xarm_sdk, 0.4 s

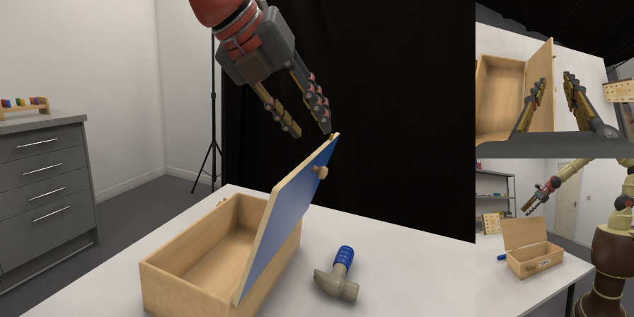R 723 82 1118, 68 18 -71, 63 -64 44, 40. Camera 490 -339 1205, 26 92 -31, 96 -26 2
arm.set_servo_cartesian([723.1, 81.5, 1118.1, 148.2, -32.9, 63.5])
arm.set_gripper_position(261)

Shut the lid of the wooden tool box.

arm.set_servo_cartesian([741.2, 93.3, 1095.5, 148.2, -32.3, 63.6])
